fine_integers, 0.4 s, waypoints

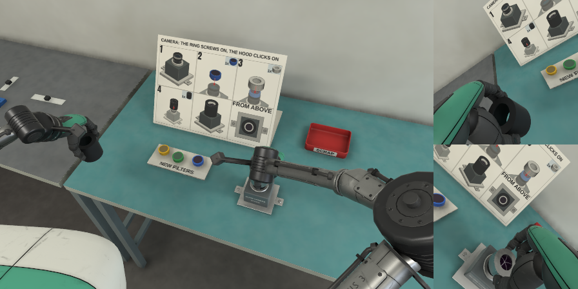R 530 -283 901, 0 0 -100, 98 -21 0, 26, tips 15 19 124, 14 75 125, 6 45 63, -10 43 55, -22 42 50. L 595 179 972, 0 0 -100, -99 17 0, 49, tips 15 -14 124, 24 -79 126, 6 -77 126, -10 -43 56, -22 -42 51. Camera 30 -218 1636, 64 5 -77, 1 -100 -6
53019,-28274,90096,-24373,-19758,-8,2568,1452,1924,12436,1363,7531,12534,626,4453,6307,-1029,4265,5543,-2215,4237,5047,59467,17898,97217,20209,-24030,10,4943,1508,-1363,12432,2388,-7874,12552,649,-7738,12558,-999,-4333,5568,-2192,-4156,5080

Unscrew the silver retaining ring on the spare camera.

53034,-28300,90062,-24100,-20156,43,2991,1461,1606,12459,1360,7862,12550,628,4455,6298,-1063,4212,5575,-2152,4188,5096,59462,17903,97228,20211,-24031,10,3438,1912,-5566,11123,2141,-5482,12031,587,-5748,11990,-1030,-4272,5579,-2153,-4157,5075
